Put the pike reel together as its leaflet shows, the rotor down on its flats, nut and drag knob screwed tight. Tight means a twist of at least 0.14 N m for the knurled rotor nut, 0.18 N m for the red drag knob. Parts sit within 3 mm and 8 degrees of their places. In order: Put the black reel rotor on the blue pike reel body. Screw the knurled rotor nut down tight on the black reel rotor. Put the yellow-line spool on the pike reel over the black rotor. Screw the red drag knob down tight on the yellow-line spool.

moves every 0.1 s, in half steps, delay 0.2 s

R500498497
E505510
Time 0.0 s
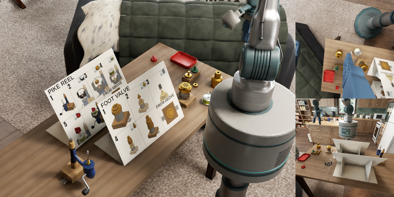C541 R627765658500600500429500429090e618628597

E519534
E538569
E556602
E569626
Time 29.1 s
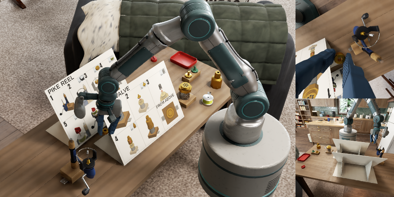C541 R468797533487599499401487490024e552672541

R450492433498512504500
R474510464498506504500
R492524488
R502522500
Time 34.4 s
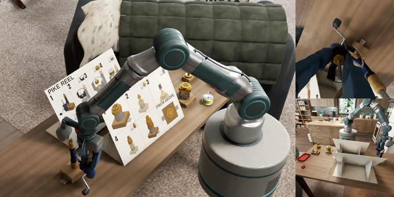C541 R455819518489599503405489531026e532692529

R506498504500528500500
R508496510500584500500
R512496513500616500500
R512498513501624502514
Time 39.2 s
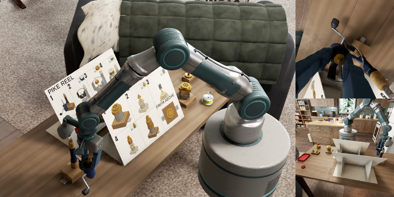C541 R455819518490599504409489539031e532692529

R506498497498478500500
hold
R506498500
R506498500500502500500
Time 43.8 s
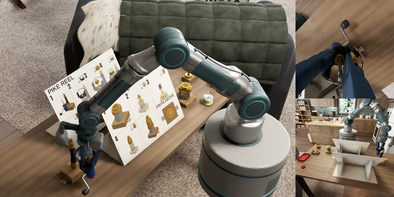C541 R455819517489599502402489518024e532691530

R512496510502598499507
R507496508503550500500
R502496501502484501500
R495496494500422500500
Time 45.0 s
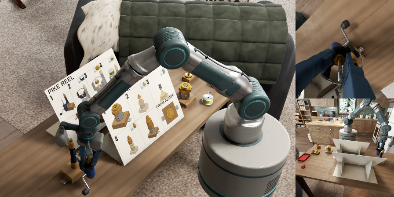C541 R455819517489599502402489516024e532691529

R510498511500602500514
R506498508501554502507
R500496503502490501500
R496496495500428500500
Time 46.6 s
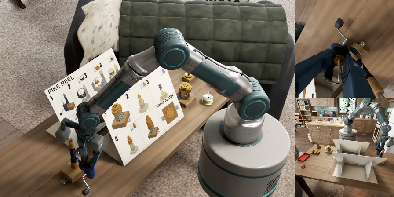C541 R455819518491599506415489552024e532692529

R506496506501532501500
R497496500502464501500
R493496492500410500500
R494496486500380500500
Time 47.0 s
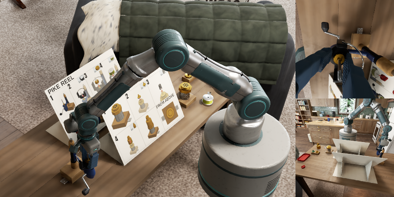C541 R456819520493599509438489577031e531692528

R497498485500378500484
R502498490500416500500
R505498497498468500500
R506498504498536500500
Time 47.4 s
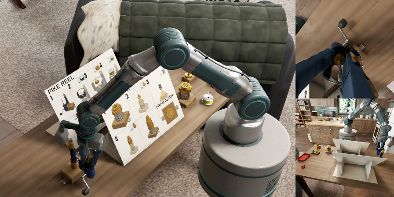C541 R455819517489599502401489511024e532692529

R508498510500588500500
R512500513502618500500
R515500512500624500515
R511498510500588500507
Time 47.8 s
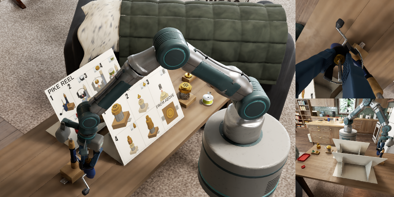C541 R455819518490599504409489541024e532691529

R507498507
R500496500503470500500
R493496492502412501500
R492496485500380500500
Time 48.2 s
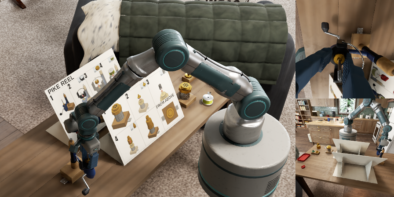C541 R456819520493599508439489578031e531692528

R496496485500376500484
R501496488498412501500
R503496495498462502500
R506496504500530502500
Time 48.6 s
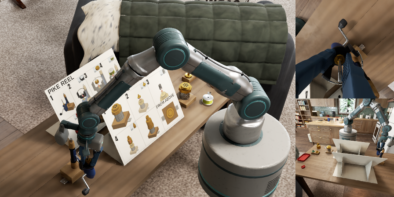C541 R455819517489599502401489511023e532692529

R506496510500584500500
R510496513500616500490
R512496513500624500515
R510496510500592500509
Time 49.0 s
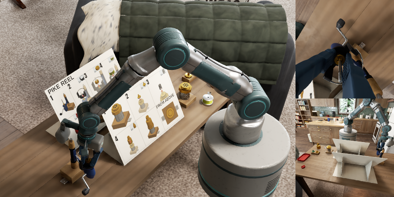C541 R455819518490599504409489539022e532691529

R507496507501544501500
R500496500502476501500
R493496492500416500500
R492496488500382500500
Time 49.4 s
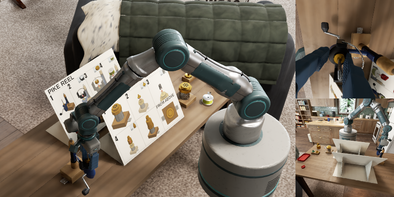C541 R456819520493599509440489579032e531692528

R494498487500376500484
R501498488500408500500
R502498493499454502500
R506498501498518502500
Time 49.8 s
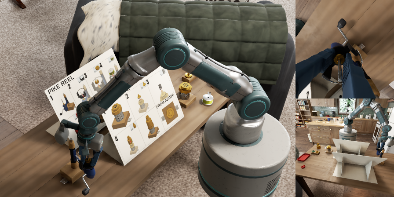C541 R455819517489599502402489514024e532692529

R506498508500574500500
R509496511500612500500
R511496512500626500500
R512496510500602500514
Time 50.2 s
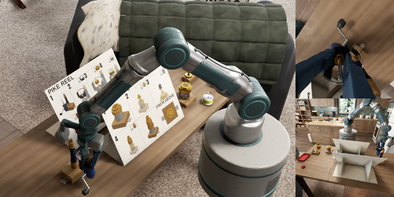C541 R455819518490599504407489535023e532691529

R506496508502554499507
R502496501500490500500
R495496494500428500500
R495498488500388500500
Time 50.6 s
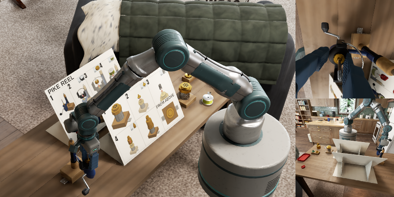C541 R456819519493599508436489576032e531692528

R495498485500376500500
R498500488501398502485
R504498493501444502500
R506498499498504500500
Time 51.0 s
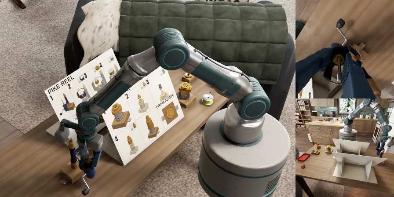C541 R454819517490599502402489518026e532692529

R508498506498564500500
R511498511500606500500
R513498512500624500500
R513498509500610500514
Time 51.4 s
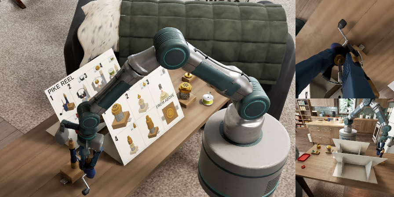C541 R455819517489599503406489531024e532691529

R509498508500564500507
R504498504501504499500
R498496496500438500500
R493498489500394500500
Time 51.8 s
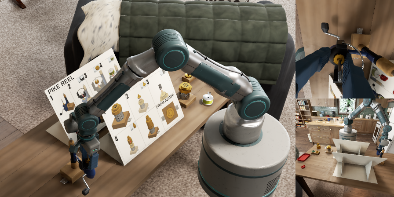C541 R456819519493599509440489579033e531692528

R493498487501374501500
R499498487501390502484
R503498491500436500500
R505498495498478500500
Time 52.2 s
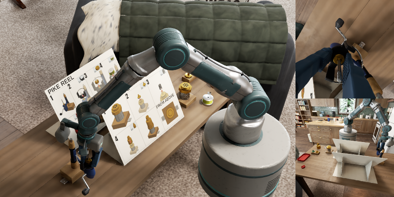C541 R455819517489599502401489513024e532692529

hold
hold
R506498504500548500490
R508498510500596500500
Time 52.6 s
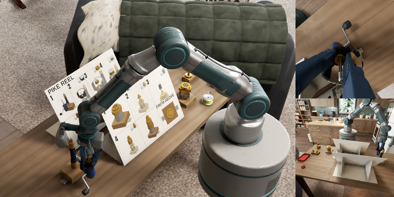C541 R455819517489599500401489503022e532691530

R510498513500624500500
R512498511500622500514
R510498508500584500509
R506496506500532500500
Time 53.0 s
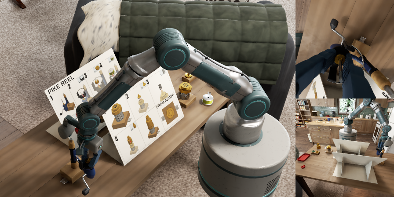C541 R456819518491599507421489561022e532692529

R498496499500464500500
R493496492500410500500
R493496488500380500500
R497498485500378500484
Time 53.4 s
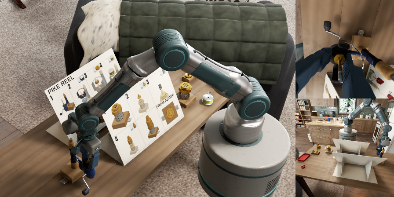C541 R456819519492599507426489566031e531692528

R502498490500416500500
R505498495500468502500
R506498504500536500500
R508498510498588500500
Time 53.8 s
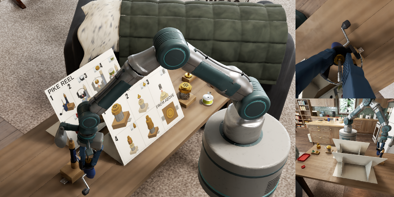C541 R455819517489599501401489504024e532692529

R510498513500620500500
R513498513500624500515
R511496510500588500507
R505496506
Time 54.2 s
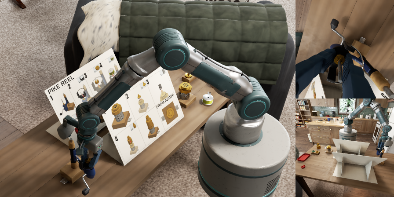C541 R455819518491599507420489559024e532692529

R498496499502470501500
R493496492502412501500
R494498486500380500500
R496498485500376500484
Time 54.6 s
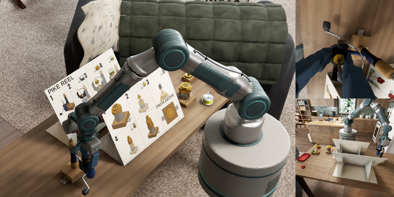C541 R455819519492599508428489568031e531692528

R501498488500412500500
R503496495
R506496504500530500500
R508496510500584500500
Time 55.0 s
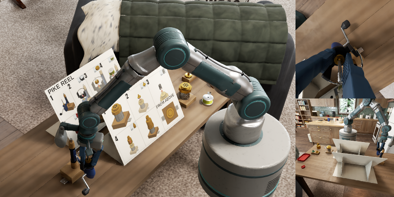C541 R455819516489599501401489504024e532692529

R512496513500616500500
R514496512500624500514
R512496509500594500507
R507496507
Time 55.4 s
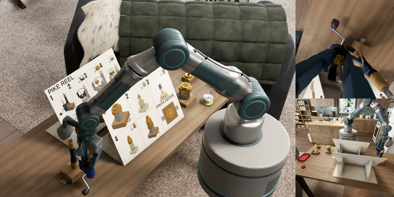C541 R455819518491599506419489557024e532692529

R500496500500476500500
R494496495500418500500
R492496491500382500500
R496498485501374502484
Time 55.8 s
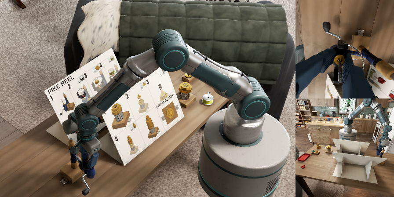C541 R455819519492599508429489569029e531692528

R500498487501408502500
R503496493
R504498502498524500500
R504498510500578500500
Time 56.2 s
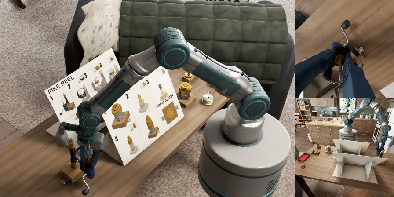C541 R455819517489599501401489505023e532692529

R507498513500614500490
R512498513500624500515
R510498510500598500509
R507498508500548500500
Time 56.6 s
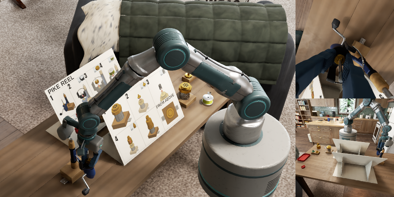C541 R455819518491599506418489556022e532692529

R502498501502482501500
R496496495502422501500
R493496486500384500500
R494498484500372500484
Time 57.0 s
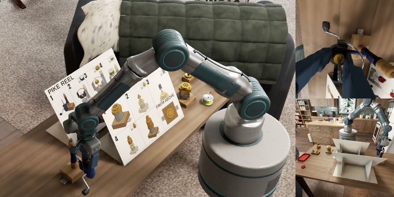C541 R456819519492599508430489571031e531692528

R500498487500402500500
R505498495500452500500
R506498501498518500500
R508498508500576500500
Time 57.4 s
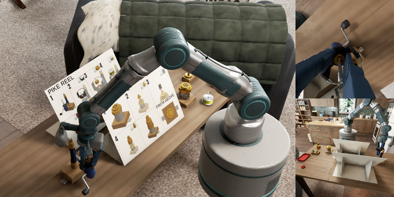C541 R455819517489599501401489505024e532692529

R509498513500612500500
R512496513500624500500
R512496510500602500514
R508496506500556500507
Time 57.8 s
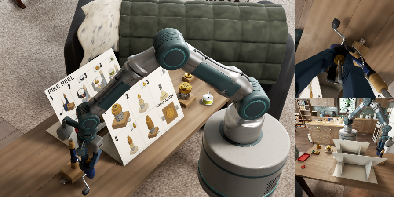C541 R455819518491599506417489554024e532692529

R502496501500490500500
R496496495500428500500
R495498488500388500500
R495498485500374500500
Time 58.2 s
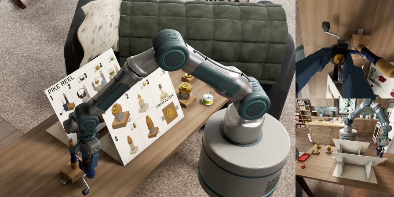C541 R456819519492599508431489572031e531692528

R500500487500398500484
R504498493500446500500
R506498497
R506498500500498500500
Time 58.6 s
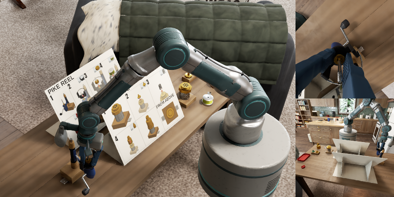C541 R455819517489599501401489506024e532692529

hold
hold
R506498506498548500500
R508498510498596500500
R512498513500624500500
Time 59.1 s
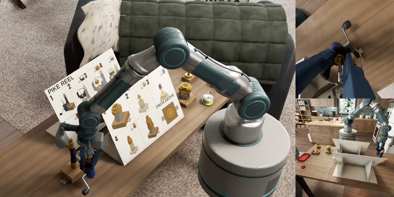C541 R455819516489599501401489503024e532691529

R515498512500622500515
R511498507500584500507
R508498503500538500500
R506496502
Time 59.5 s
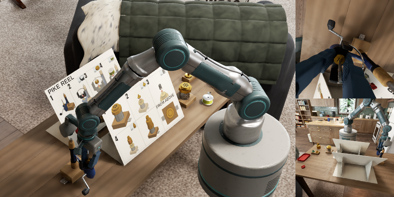C541 R456819519492599507428489569024e532692528

R504496501
R502496501
R500496500500496500500
R496496495500456500500
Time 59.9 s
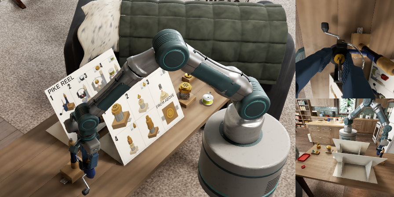C541 R456819519493599509440489580031e531692528

R494496491500408500500
R494498486500378500500
R497498485500378500484
R502500488501416502500
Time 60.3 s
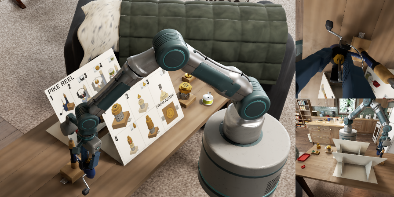C541 R455819518491599505414489549031e532692529

R506498497498470502500
R506498504498536502500
R507498512500588500500
R510498515500618500500
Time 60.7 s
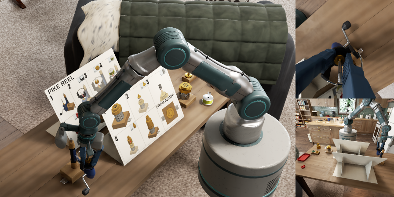C541 R455819516488599500401488504023e532691529

R513498515500624500515
R512498509500588500509
R508498506500540500500
R506498502500510500500
